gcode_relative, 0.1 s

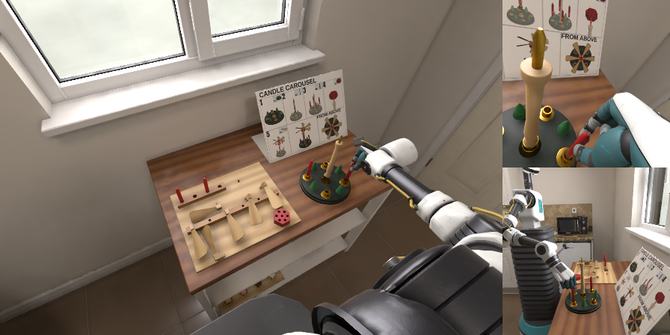R 403 -640 900, 19 18 -97, 70 -71 0, 2, tips 16 34 124, 16 58 126, 6 45 63, -10 43 56, -22 41 51. Base. Head -28 49. Camera 59 -43 1560, 58 -31 -75, -47 -88 0

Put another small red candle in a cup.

G91 G1 X-0.9 Y0.2 Z-0.8 A-0.4 B0.2 C0.0 S0.0
